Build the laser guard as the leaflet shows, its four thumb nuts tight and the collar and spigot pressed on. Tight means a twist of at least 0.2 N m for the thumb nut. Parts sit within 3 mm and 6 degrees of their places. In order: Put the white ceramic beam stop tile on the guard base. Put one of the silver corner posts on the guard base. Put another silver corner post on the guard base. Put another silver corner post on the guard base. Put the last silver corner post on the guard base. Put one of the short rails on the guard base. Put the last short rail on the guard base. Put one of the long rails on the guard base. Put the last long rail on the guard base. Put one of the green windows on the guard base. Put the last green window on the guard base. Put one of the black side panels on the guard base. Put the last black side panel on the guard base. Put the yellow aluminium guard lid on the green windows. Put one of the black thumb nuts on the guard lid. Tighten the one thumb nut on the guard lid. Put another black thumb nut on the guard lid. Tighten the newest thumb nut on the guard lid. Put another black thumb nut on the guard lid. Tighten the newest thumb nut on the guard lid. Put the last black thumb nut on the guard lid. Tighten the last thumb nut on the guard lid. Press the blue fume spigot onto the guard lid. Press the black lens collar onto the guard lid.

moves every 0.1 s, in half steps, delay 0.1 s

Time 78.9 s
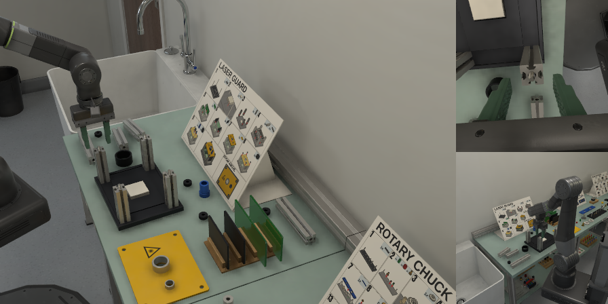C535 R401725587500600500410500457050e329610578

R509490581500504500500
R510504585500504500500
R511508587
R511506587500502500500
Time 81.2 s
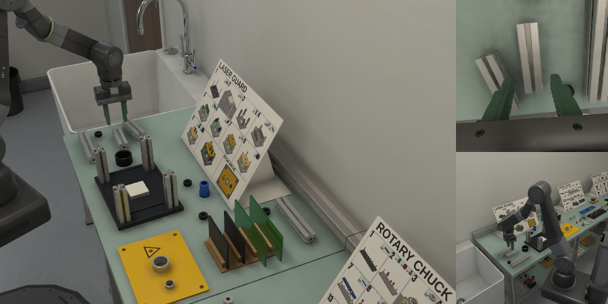C535 R403744644500600500407500463044e349619607

hold
hold
R500514500500500500503
R500530500
R500546500
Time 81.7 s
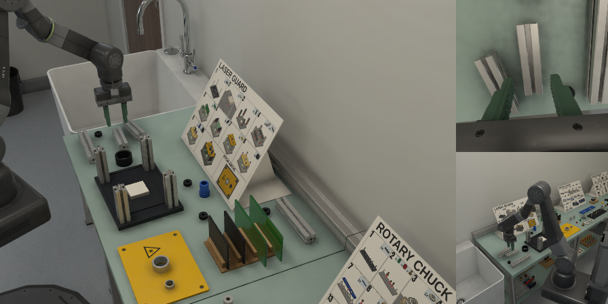C535 R403745644500600500407500463044e350620608

R497552499
R497554497502500499497
R497548497
R499536496
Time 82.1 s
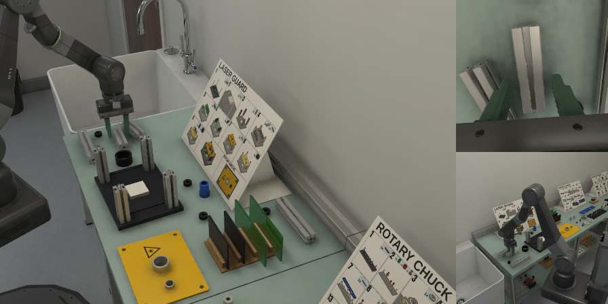C535 R403757644500600500407500463047e355624614

R499522498
R499510498
hold
hold
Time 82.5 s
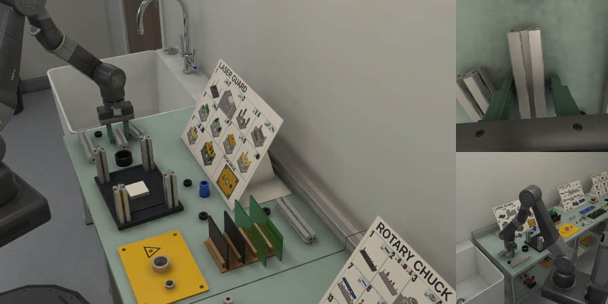C535 R403761644500600500407500463042e358626617

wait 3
R497498499500500500460
R497498499500500500460
R500498500500500500460
R499498498500500500468
hold
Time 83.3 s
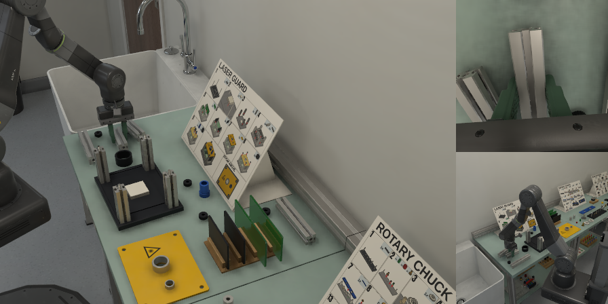C535 R403761644500600500407500463030e358626617

hold
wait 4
R499476498
R499452498
R502426499
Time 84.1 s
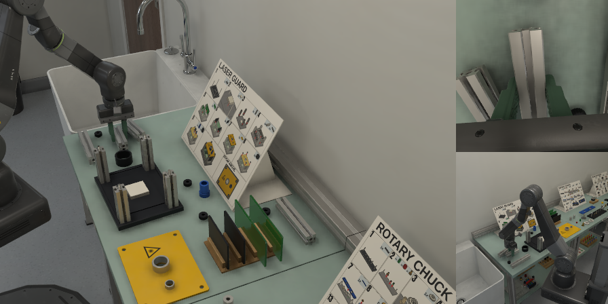C535 R403758643500600500407500463030e357626616

R504410499
R502404499
R497404499
R496404499
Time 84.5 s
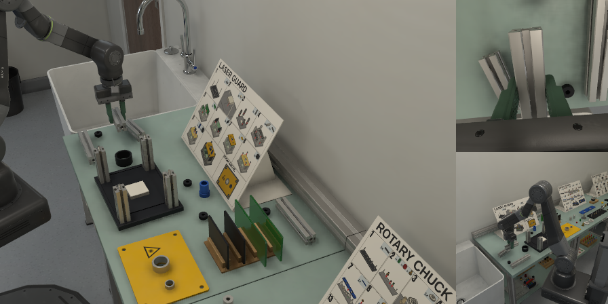C535 R404739643500600501407500463030e349619606

R496408495500498500500
R503424482500492500500
R510442465498486501500
R518466450497478499500
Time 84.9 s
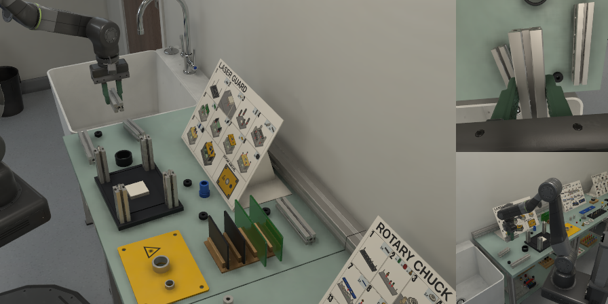C535 R404723642500600501408500460030e340614597

R521484441499470498500
R523494436499466498500
R526496431499466498500
R526498431499466498500
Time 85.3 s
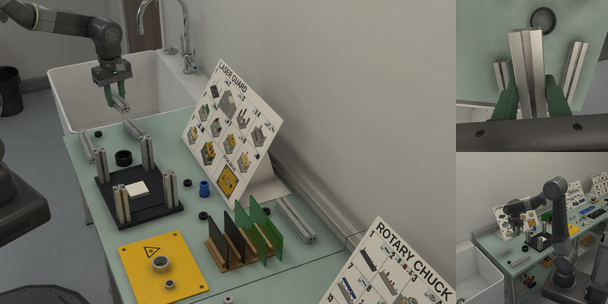C535 R409718628501600500420501440030e339613591

R522500432499468498500
R520502433497468499500
R520500431497466497500
R522498430499466496500
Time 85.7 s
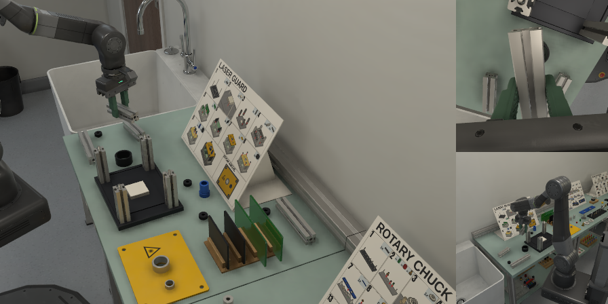C535 R414719615502600500435501424030e339612586

R520498431499466498500
R522496430497466499500
R524496431497468499500
R522496432499468498500
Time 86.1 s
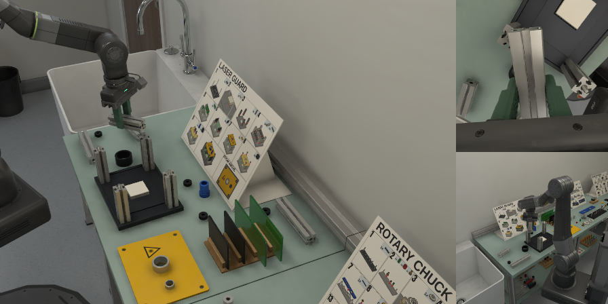C535 R419719600503600501457502410030e340612583

R520498433499466498500
R520498433497466497500
R523498434497468497500
R523500434499468498500
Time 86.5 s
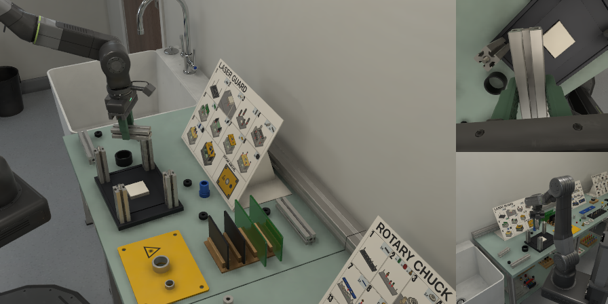C535 R425718583504600501484502401030e342612580

R522500432499466498500
R522498430497466499500
R522496430497466499500
R522498430499466498500
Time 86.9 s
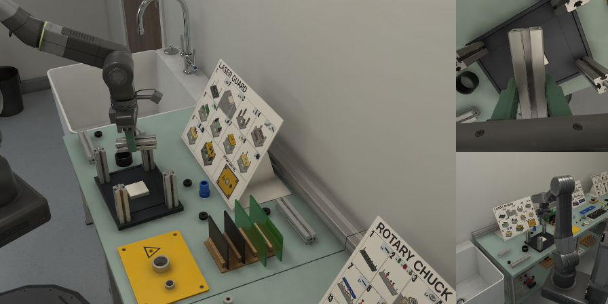C535 R430719568505600502509501400030e347613577

R522498430499468498500
R522498430499468496500
R521500434497468497500
R514516453497476499500
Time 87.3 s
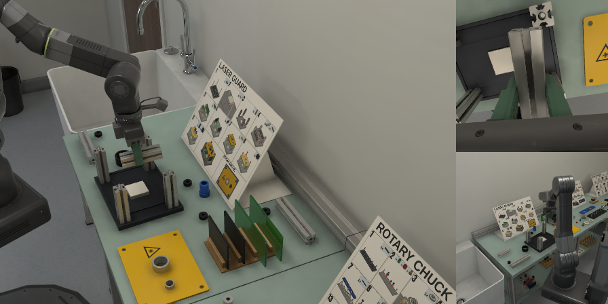C535 R435719553506600503533501406030e353615573

R508532474499484498500
R503536489
R499530496
R498516501
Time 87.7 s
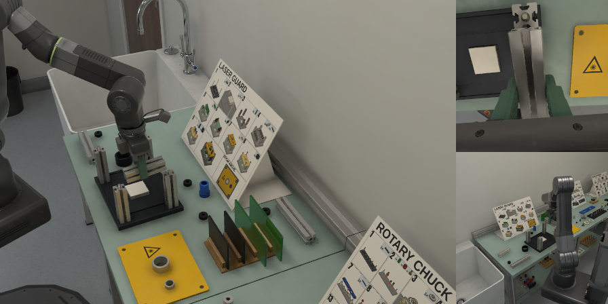C535 R438725547506600503543500410030e358617570

R498504501
hold
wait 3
R497498503
hold
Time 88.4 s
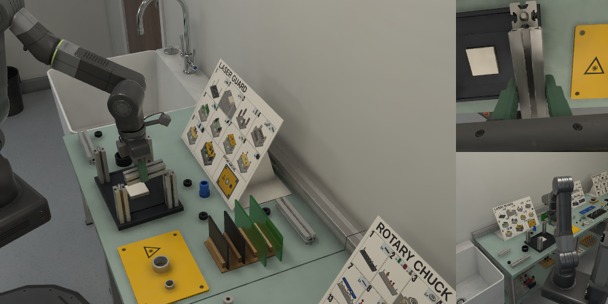C535 R438727547506600503543500410030e360618570

R497498503
hold
hold
R498504501
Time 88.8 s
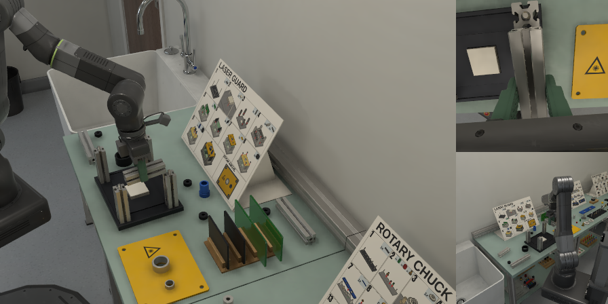C535 R437727547506600503543500410030e360618570

R496510501
R496512499
R496512499500498500500
R496508499
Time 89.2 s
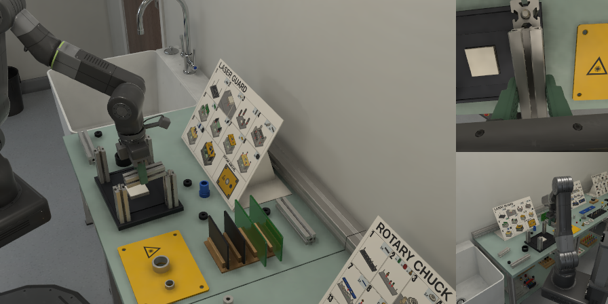C535 R437729547506600503543500410030e360618570

R493502498
hold
R494498500
hold
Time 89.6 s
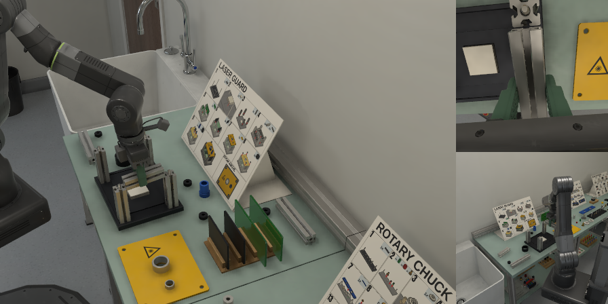C535 R436730547506600503544500410030e361618570

hold
R496500501499502503500
R496500501497502505500
R496500501497500505500
R498500501499500504500
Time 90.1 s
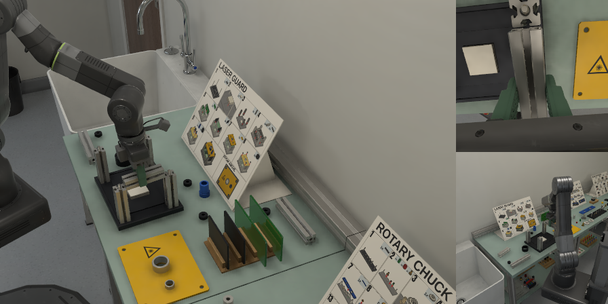C535 R436731547505600502543500410030e361618570

R497502499499500504500
R497502499497500505500
R496502501
R496502501497500503500
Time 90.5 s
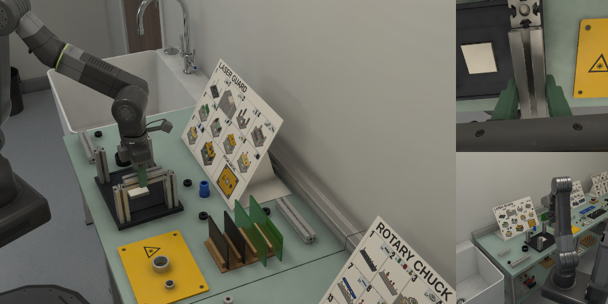C535 R436731547501600501543501410030e363619570

R496502501
R496504499
hold
hold
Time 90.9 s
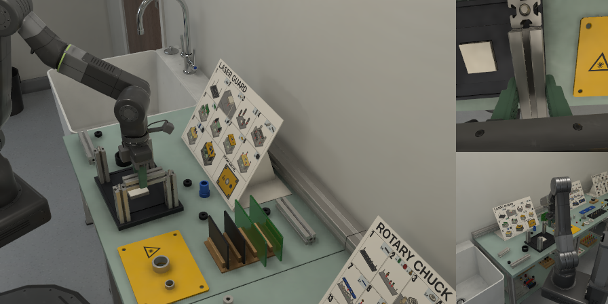C535 R436732547500600500543500410030e364620570

hold
R496510499
R497524499
R498534501
R496538501
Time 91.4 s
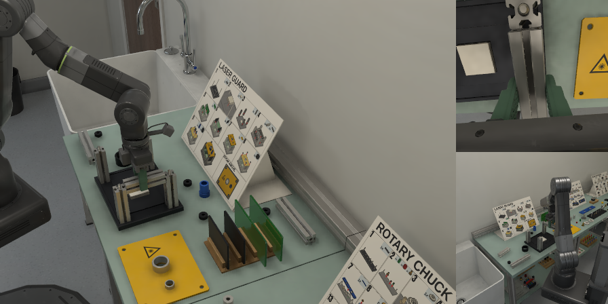C535 R436735547500600500543500410030e366620570

R497542503
R496546501
R496544501
R496542501
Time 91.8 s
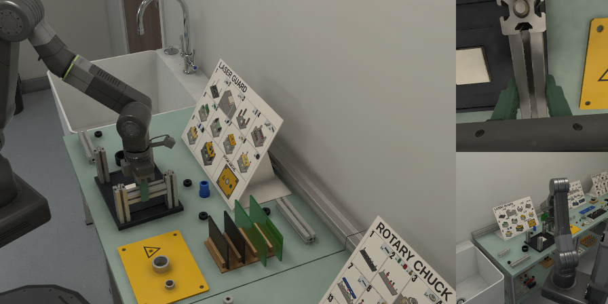C535 R436743547499600500543500410030e372623569

R498538501
R498534501
R498524501
R498516501
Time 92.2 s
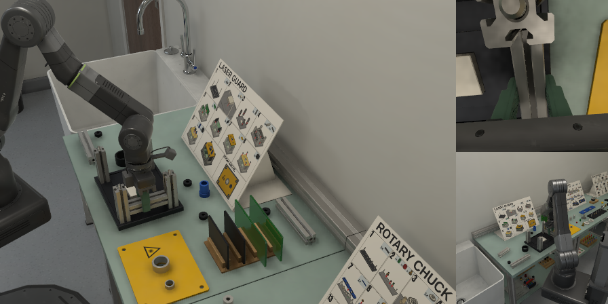C535 R436753547499600500543500410030e377627569

R498506501
hold
R498498501
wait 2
R498500501
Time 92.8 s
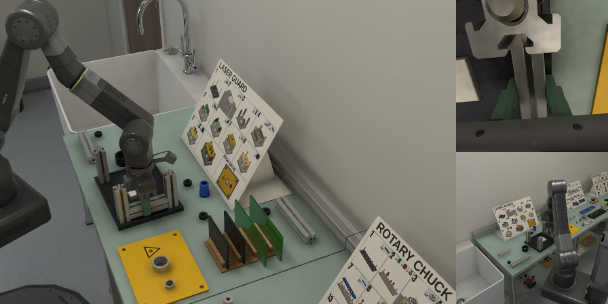C535 R436756547499600500543500410030e379628569

R498502501
R498504501
R498504501
R498504501
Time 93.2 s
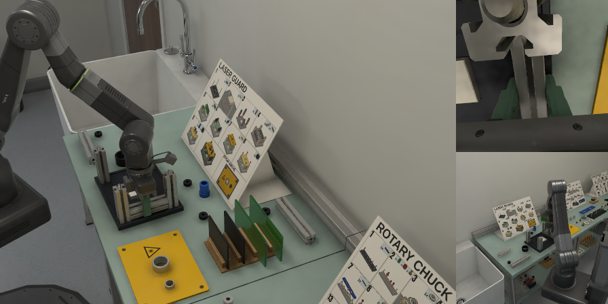C535 R436757547500600500543500410030e379628569

R498508501
hold
hold
R498502501
R498498501
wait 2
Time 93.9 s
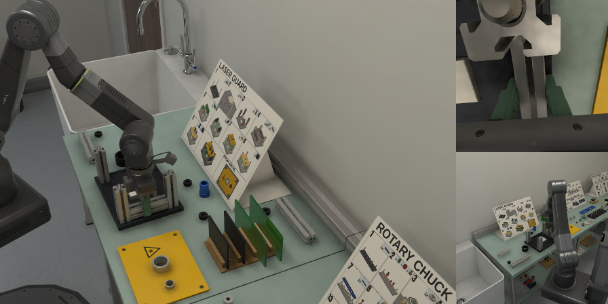C535 R436757547499600500543500410030e379628569

R498500501
R498502501
R498506501
R499508503
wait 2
R498504501
R497500499
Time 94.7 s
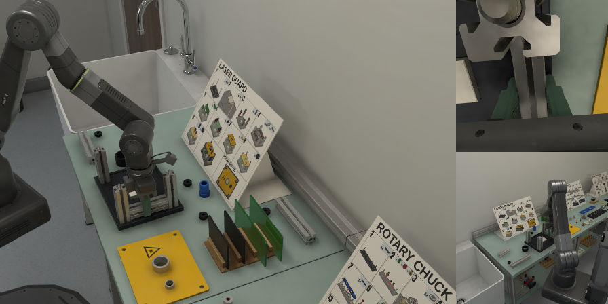C535 R436757547499600500543500410030e380628569

hold
R499500498
hold
R500498500
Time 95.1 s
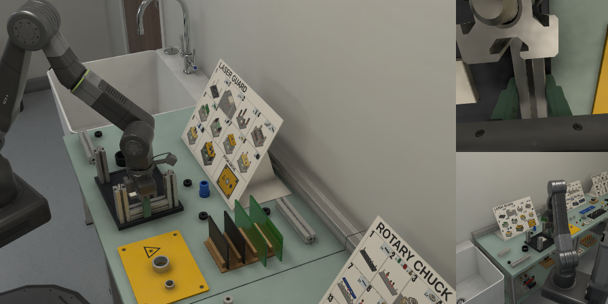C535 R437757547499600500543500410030e380628569

hold
hold
R497498499
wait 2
R498500501
R496500501
R496502501
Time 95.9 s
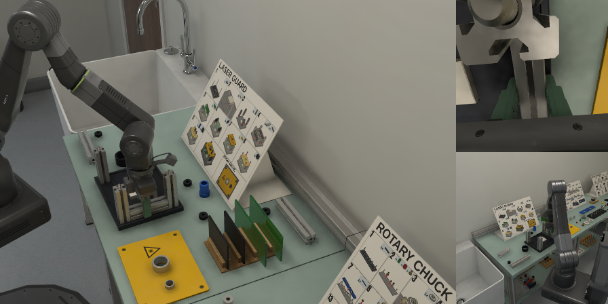C535 R437757547499600500543500410030e380628569

R497500503
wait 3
R496502501500500500515
R496502501500500500514
hold
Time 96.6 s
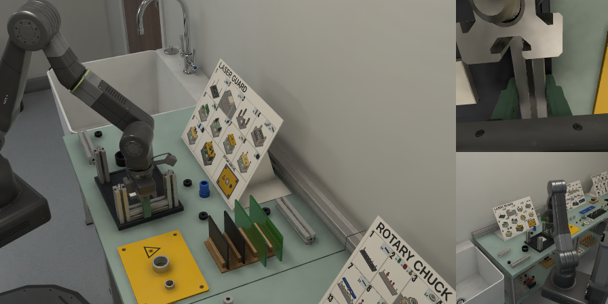C535 R436758547500600500543500410032e380628569

hold
hold
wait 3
R500480500
R500456500
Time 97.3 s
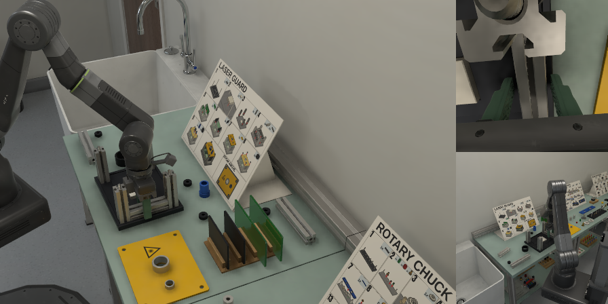C535 R436758547500600500543500410044e380628569

R496432501
R494416502
R497410503
R499410503
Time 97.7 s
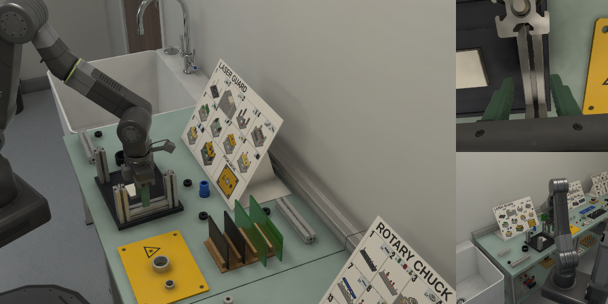C535 R436744547500600500543500410044e371623570

R499412509
R492418520500504500500
R484442541500516500500
R476470562500528500500
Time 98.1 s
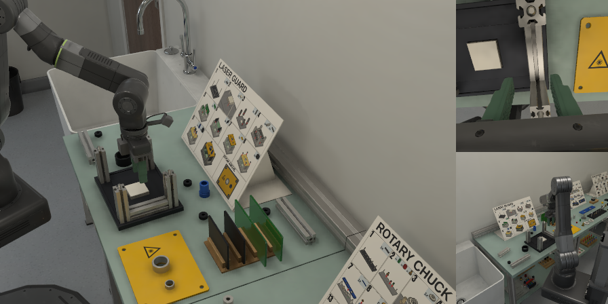C535 R436728549500600500543500410044e360618571

R469488579501532502500
R464496585500532500500
R462498586500532500500
R462498584502532499500
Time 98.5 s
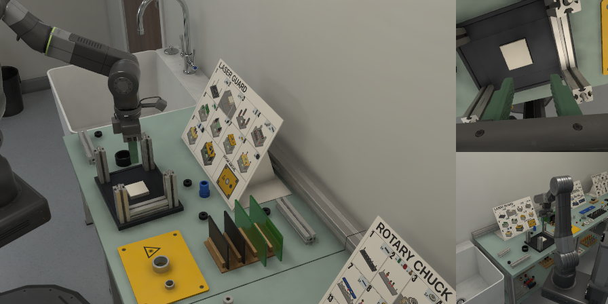C535 R429722565500600499521500402044e351615576

R464498583502532499500
R467502586502532499500
R469502586500532500500
R470500583500532500500
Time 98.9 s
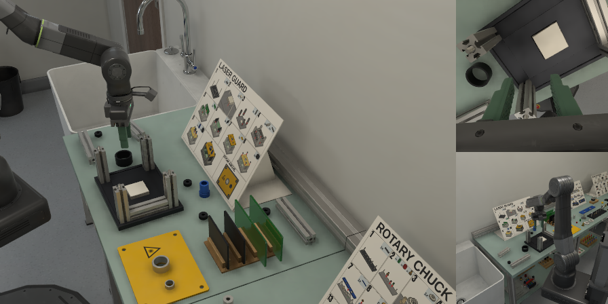C535 R422722583500600500497500400044e344613580

R472500583502532499500
R478502581503534501500
R484504581503534501500
R492506580502532499500
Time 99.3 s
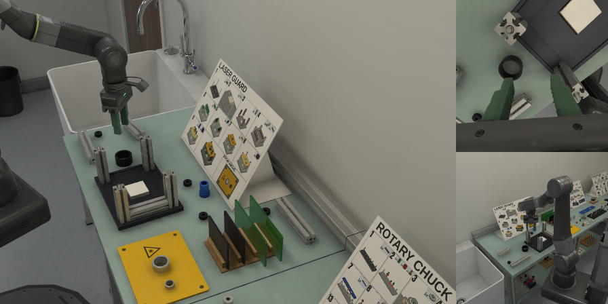C535 R416722601500600500472500404044e341612584

R497506583500532500500
R499508582500532500500
R499510580502532499500
R495508577502532499500
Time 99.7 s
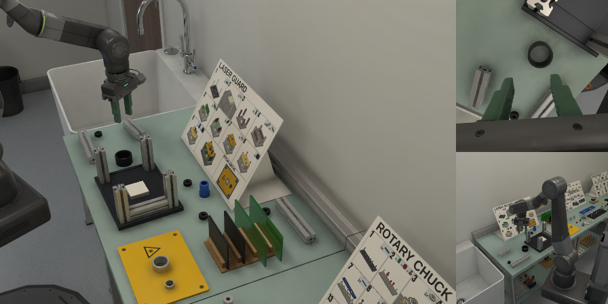C535 R415723617500600499452499412044e344614591

R495508577502532499500
R495508577502532499500
R495508575502532499500
R494514571500532500500
